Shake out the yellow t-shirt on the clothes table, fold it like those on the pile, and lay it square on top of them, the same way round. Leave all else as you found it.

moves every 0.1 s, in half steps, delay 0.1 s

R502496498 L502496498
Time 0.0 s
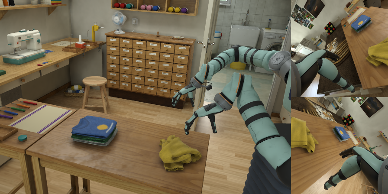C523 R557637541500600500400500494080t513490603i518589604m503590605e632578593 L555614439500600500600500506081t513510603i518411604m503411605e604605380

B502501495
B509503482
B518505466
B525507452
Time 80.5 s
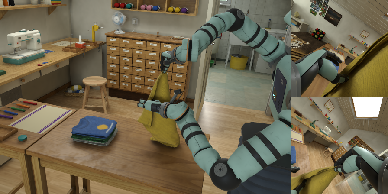C523 R523580501483591539465458583000t508532605i516539604m502544606e591527513 L509616501483521596599500517039t512486604i518435605m504434605e567625397

L500496504e498498506
Le500498502
hold
hold
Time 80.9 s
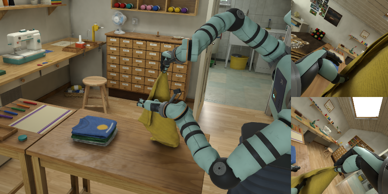C523 R523579501483591539465458583000t508532605i516539604m502544606e591527513 L509616502483521596599500517039t512486604i518435605m504434605e567624398

hold
hold
L502496502
L504496504
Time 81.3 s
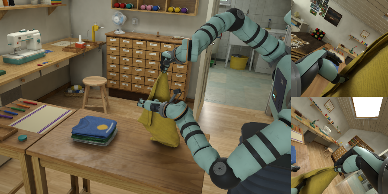C523 R523579501483591539465458583000t508532605i516539604m502544606e591527513 L508616502483521596599500517039t512486604i518435605m504434605e567624398

hold
hold
hold
L502496500
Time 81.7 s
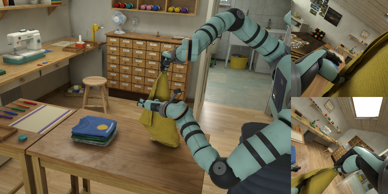C523 R523579501483591539465458583000t508532605i516539604m502544606e591527513 L509616502483521596599500517039t512486604i518435605m504434605e567625398

hold
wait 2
L502496502500498500500
hold
L502498500500496500500
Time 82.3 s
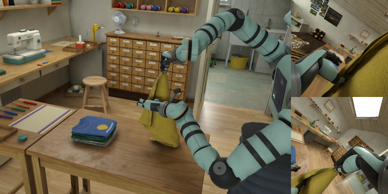C523 R523579501483591539465458583000t508532605i516539604m502544606e591527513 L508616502483521596598500518039t512486604i518435605m504434605e567625399

L502500500500494502500
L502500500500494502500
L500502500500492500500
L500504498500490500500
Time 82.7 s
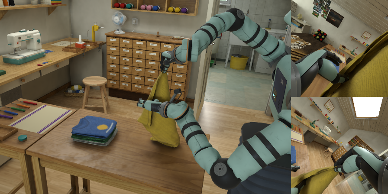C523 R523579501483591539465458583000t508532605i516539604m502544606e591527513 L508617502478521595598500522039t512486604i518435605m504434605e569627401

L500506498500490500500
L500506498502490502500
L498510496502488502500
L498512496500488500500
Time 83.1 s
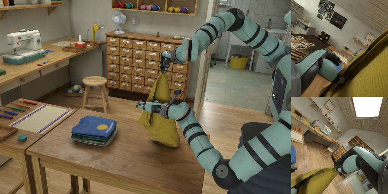C523 R523579501483591539465458583000t508532605i516539604m502544606e591527513 L507619501471520594596500530039t512486604i518435605m504434605e573631403

L498514496498488500500
L500518494498490500500e527522519
L498522492498490500500
L498526492498490498500
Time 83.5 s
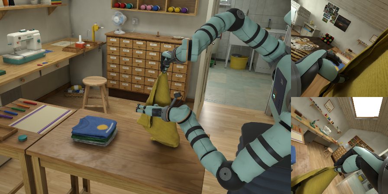C523 R523580501483591539465458583000t508532605i516539604m502544606e591527513 L506623500464521591593500537039t512486604i518435605m504434605e578635407

L498528492498490498500
L498528492496490500500
L500526492496490500500
L498526492496492498500
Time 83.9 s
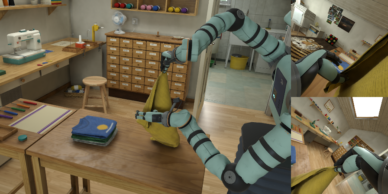C523 R523579501483591539465458583000t508532605i516539604m502544606e591527513 L505630498457524587590500544039t512486604i518435605m504434605e583638409

L498526494496496498500
L500524496496498498500e498498498
L500524496496498498500
L500520496496500498500
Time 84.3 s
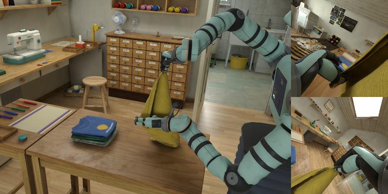C523 R523579502483591539465458583000t508532605i516539604m502544606e591527513 L504636496455527585588500547039t512486604i518435605m504434605e584638409

L502518498496500498500
L502512500496500500500
L502508500496500500500
L502506500
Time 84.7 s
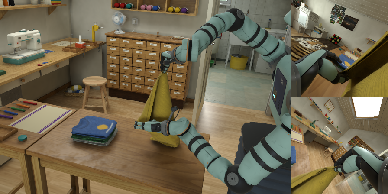C523 R523579501483591539465458583000t508532605i516539604m502544606e591527513 L504641495455530584588500547039t512486604i518435605m504434605e584638409

L502504500
hold
L502498500
hold
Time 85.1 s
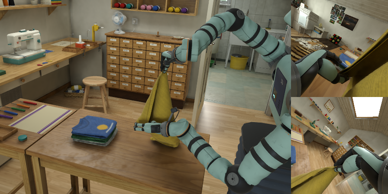C523 R523579502483591539465458583000t508532605i516539604m502544606e591527513 L504642495455530584588500547039t512486604i518435605m504434605e584639409

hold
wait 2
Lt500497500i500503500m500503500
Lt500495500i500505500m500505500
Lt500495500
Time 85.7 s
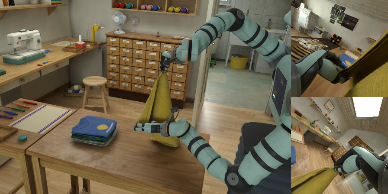C523 R523579502483591539465458583000t508532605i516539604m502544606e591527513 L504642495455530584588500547035t513484604i518437605m504437605e584639409

Lt500496500i500505500m500505500
Lt500497500i500504500m500505500
Lt500497500i500504500m500505500
Lt500497500i500504500m500505500
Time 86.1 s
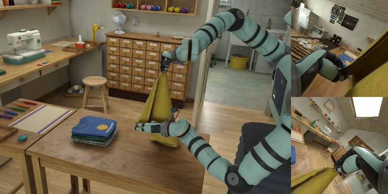C523 R523579502483591539465458583000t508532605i516539604m502544606e591527513 L504642495455530584588500547025t513480604i518442605m504443605e584639409

Lt500497500i500504500m500505500
Lt500497500i500504500m500505500
Lt500496500i500505500m500505500
Lt500496500i500505500m500505500
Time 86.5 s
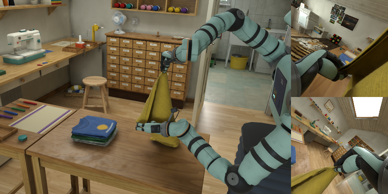C523 R523579502483591539465458583000t508532605i516539604m502544606e591527513 L504642495455530584588500547016t513477604i518447605m504449605e584639409

Lt500496500i500505500m500505500
Lt500496500i500505500m500505500
Lt500496500i500505500m500505500
Lt500496500i500505500m500505500
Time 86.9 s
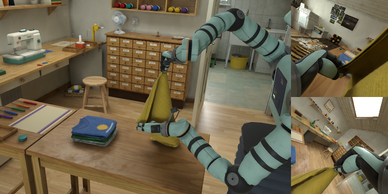C523 R523579502483591539465458583000t508532605i516539604m502544606e591527513 L504642495455530584588500547005t513472604i518453606m504455605e584639409

Lt500496500i500506500m500505500
Lt500496500i500506499m500505500
Lt500495500i500506499m500505500
Lt500493499m500504499
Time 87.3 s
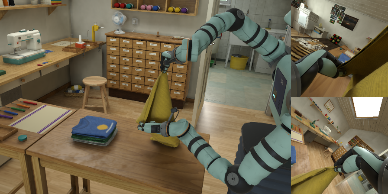C523 R523579502483591539465458583000t508532605i516539604m502544606e591527513 L504642495455530584588500547000t513471605i518458605m503459607e584639409

Lt500493498m500504498
Lt501487496i499508497m500506496
Lt501482493i498511495m501508495
Lt501481493i498512495
L504498502
L506498502
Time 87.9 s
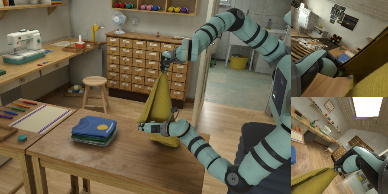C523 R523579502483591539465458583000t508532605i516539604m502544606e591527513 L504642495455530584588500547000t513470605i518458605m504460606e584639409

L506498502
L506498504t501481493m500508496
L508498504498498498500
L508498502
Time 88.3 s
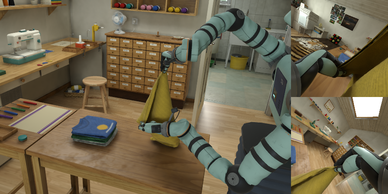C523 R523579501483591539465458583000t508532605i516539604m502544606e591527513 L505642496455531584588500547000t513470605i519459605m505459606e585639410

L506498502500500500500
L504498502
L504498502
L504498502
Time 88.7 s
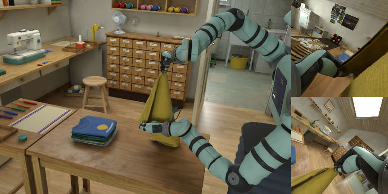C523 R523579502483591539465458583000t508532605i516539604m502544606e591527513 L505643496455531583588500548000t514470605i519459605m506459607e585639410

hold
hold
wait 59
R504496502500498500500 L504494498498502500500
R506496504500496500500 L504490494
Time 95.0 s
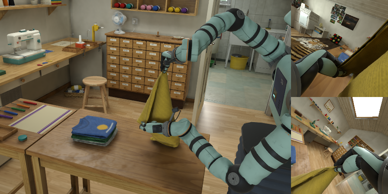C523 R523579502483591539464458583000t508532605i516539604m502544606e591527514 L506643496455532584588500547000t513470605i519459605m506460607e585639409

R506494508500494500500 L502486492498504498500
R507492510500494500500 L503484488496506498500
R509492511500492500500 L503480486494506500500
R509492512500490500500 L505476482494508500500e477488471
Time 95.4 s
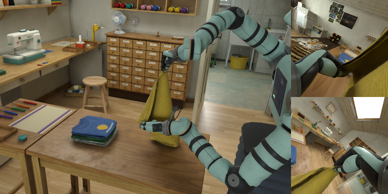C523 R524579503481591538460457581000t508532605i516539604m502544606e592525518 L506640494459535584590500544000t513470605i519459605m506460607e583638406

R511492515500488500500 L505474480494510498500e474484465
R511490517498488500500 L505470478492510498500e474482465
R513490519498486500500 L505466476492512498500
R515490521500484500500 L505464476490514495500
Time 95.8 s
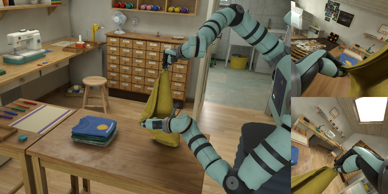C523 R525577507477591535452458577000t508532605i516539604m502544606e594523526 L507634489466540585593501537000t513470605i519459605m506459607e578635397

R515488519500482500500 L507460474488514495500
R515488519500480500500 L509458472488516495500
R517488519500478500500 L509458474488518497500
R517490519500478500500 L511456477486516499500e464452458
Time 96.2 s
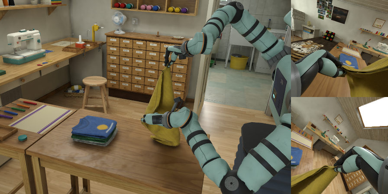C523 R528575511472591532440458568000t508532605i516539604m502544606e598521537 L509626483477548585597501525000t513470605i519459605m506459607e572627388

R515490519498480500500 L513458479484514501500
R517490517498482500500 L515460481484514505500
R517490515498482500500 L515460483482514507500
R517490515498482502500 L515460483482514507500
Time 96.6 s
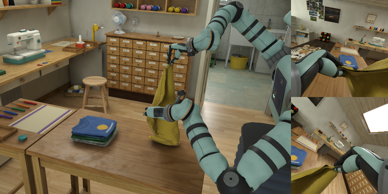C523 R531574514467591526431458559000t508532605i516539604m502544606e602522548 L512618478484558580599506515000t513470605i519459605m506459607e566618380

R517490513498482502500 L515462483484514507500
R517492513498482502500 L515462485484514507500
R517492511498482502500 L515462485482514509500
R517490511498482500500 L517462485482514509500
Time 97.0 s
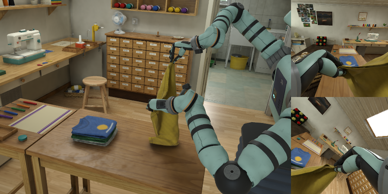C523 R534572516462591520424458549000t508532605i516539604m502544606e607524558 L515611474488568573599514503000t513470605i519459605m506459607e562609375

R517492511498482500500 L517460487482514507500e483448481
R517492511496482502500 L517460489484514507500e483446483
R518492509496482502500 L517460487484512507500e485450487
R518494509498482502500 L519458487482512507500e487454489
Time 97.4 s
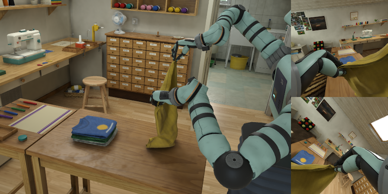C523 R537571518460591512418458539000t508532605i516539604m502544606e613526567 L518603471491576564598519491000t513470605i519459605m506459607e559598371

R518492509498482502500 L517456489484512509500
R518492509496484500500 L518456491485512511500
R518492509496484500500 L519454489485512513500
R518492509496484502500 L519452489485512515500
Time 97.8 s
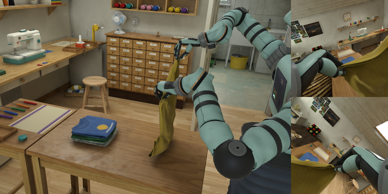C523 R540570520458591505414459529000t508532605i516539604m502544606e619529574 L522594468489583555595526480000t513470605i519459605m506459607e557588369

R518490507496484502500 L521450489485512515500
R518492507496482500500 L521450489487510515500
R518492507496484500500 L518452491487510515500
R518494507496486502500 L518454493487510513500
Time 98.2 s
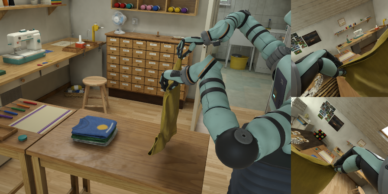C523 R544569521457590497411459519000t508532605i516539604m502544606e626532580 L525584466483587547589534469000t513470605i519459605m506459607e556580368

R516494505496486502500 L516454493489510513500
R514492503496486502500 L516458493489508511500
R514494503496488500500 L514462493489506509500
R512496503498490500500 L514464495491506510500
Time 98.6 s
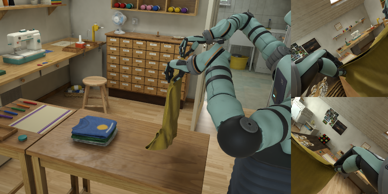C523 R547568522457590490410458511000t508532605i516539604m502544606e632535583 L528575464478589541583539461000t513470605i519459605m506459607e556572367

R510496503498492500500 L512468495493506510500
R510494501498492500500 L510472495494506508500
R508494500498492502500 L510476497494506506500
R508496500498494502500 L508480498496504504500
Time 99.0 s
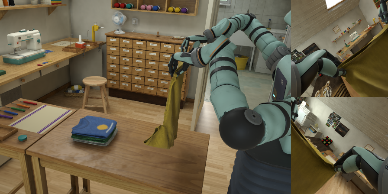C523 R548568522457589486410458506000t508532605i516539604m502544606e635536585 L530570463475589537579541455000t513470605i519459605m506459607e556568367

R506498502498496500500 L506484498498502504500
R504496500 L506486498
R504496498500498500500
hold
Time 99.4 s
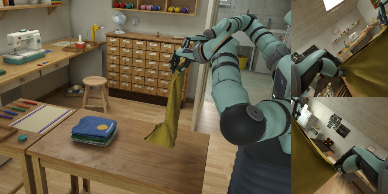C523 R549568523458589484409458505000t508532605i516539604m502544606e637537586 L531567463473589536578542454000t513470605i519459605m506459607e556566367

hold
R502498500
hold
L502498498
L502498496
hold
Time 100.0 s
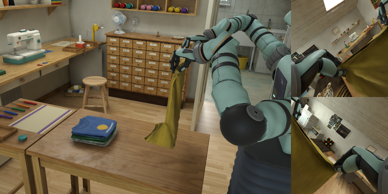C523 R549568523458589484409458504000t508532605i516539604m502544606e637537586 L531568463473589537578542454000t513470605i519459605m506459607e556566367

hold
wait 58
R492462500 L494462508498500502500
R480426501 L483428513
R478412503 L479414513
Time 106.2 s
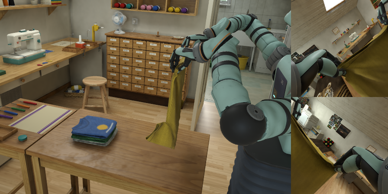C523 R547562523458589484409458504000t508532605i516539604m502544606e636534584 L529562464473589536578542453000t513470605i519459605m506460607e555562370

R486426503 L488426507
R516514495502502502500 L516512495
R543598486 L543598486e512554467
R541594484 L541594486
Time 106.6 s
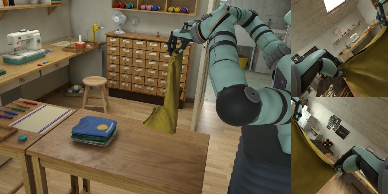C523 R547559523457589485410457505000t508532605i516539604m502544606e637535585 L529559464473589535578542453000t513470605i519459605m506460607e555563369

R522542491 L522542491
R490476503 L490476501
R465426512 L465424512
R465406512 L463406514
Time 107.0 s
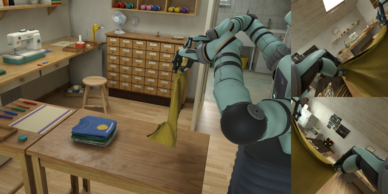C523 R548563522457589485410457505000t508532605i516539604m502544606e636534584 L531563464473589536578542454000t513470605i519459605m506460607e555562370

R482422507 L480424507
R514512495e506500502 L516512495
R545598486e513526517 L545598484
R543592484t506519493 L543594484
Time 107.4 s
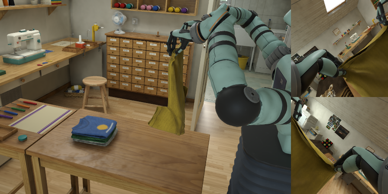C523 R547559523457589485410457505000t508532605i516539604m502544606e637534585 L529559465473589535578542453000t513470605i519459605m506460607e556563369

R522540491 L522542491
R490478503 L488476505
R463428512 L463426514
R463406512 L465406512
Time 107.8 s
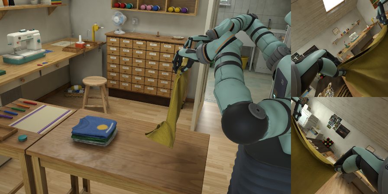C523 R548563522457589485410457505000t508532605i516539604m502544606e636534584 L531563464473589536578542453000t513470605i519459605m506460607e555562370

R482422507 L482422507e489472525
R516512495 L516510495
R545598486 L545598484
R543594484 L543594484
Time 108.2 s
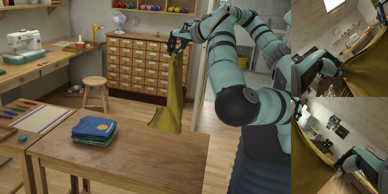C523 R547559523457589485410457505000t508532605i516539604m502544606e637535585 L529559465473589535578542453000t513470605i519459605m506460607e556563369

R524548491 L524548491
R506512498 L504514498
R494496504 L492494504
R488490503 L490488505
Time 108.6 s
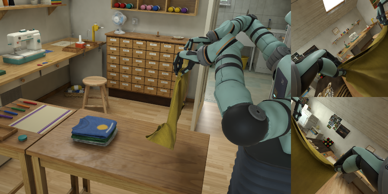C523 R551569521457589485410457505000t508532605i516539604m502544606e637537586 L533569463473589536578542454000t513470605i519459605m506460607e556566367

R490490503 L492490504
L496492500
R502494498
hold
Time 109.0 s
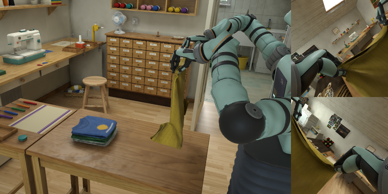C523 R549568522457589485410457505000t508532605i516539604m502544606e636537586 L531568464473589536578542453000t513470605i519459605m506460607e556565368

hold
L502498500
hold
hold
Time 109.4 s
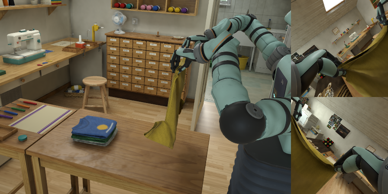C523 R549567522457589485410457505000t508532605i516539604m502544606e636537585 L531568464473589536578542453000t513470605i519459605m506460607e556565368

hold
hold
R502498498
hold
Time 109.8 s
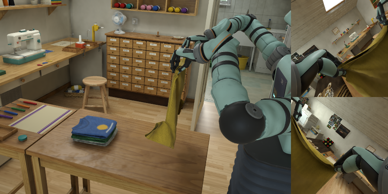C523 R549567522457589485410457505000t508532605i516539604m502544606e636537585 L531568464473589536578542453000t513470605i519459605m506460607e556565368

hold
R502496498
hold
hold
